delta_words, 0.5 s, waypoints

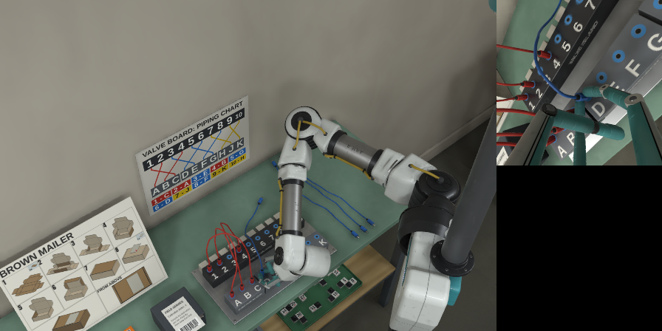R 16 1490 919, -44 80 40, 54 59 -59, 38, tips 0 54 154, 11 6 202, -9 6 202. Base. Camera 1565, -1 74 67, 100 2 0

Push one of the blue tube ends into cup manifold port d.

R down 3 near 1 tipaway 0 open 9t500500500i505503500m491505500 B500500500
